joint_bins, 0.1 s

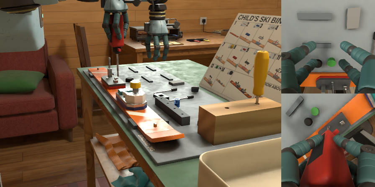R joints 97 -1 -85 88 -84 95 41, 374 79 1015, 1 2 -100, -65 -76 -2, 15, tips 20 -15 128, 19 16 129, -19 17 129, -19 -19 130. L joints 89 30 -92 82 -90 86 -38, 534 99 930, 0 0 -100, 0 -100 0, 39, tips 19 28 131, 19 -28 131, -19 -28 131, -19 28 131. Torso joints 678. Base. Camera 89 -955 1140, 32 90 -30, 94 -34 0

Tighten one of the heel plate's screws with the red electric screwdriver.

129 128 129 127 129 129 130 1 128 128 128 128 128 128 128 128 128 128 128 128 128 128 128 128 128 128 128 92 128 128 128 128 128 128 128 128 128 128 128 128 128 128 128 128
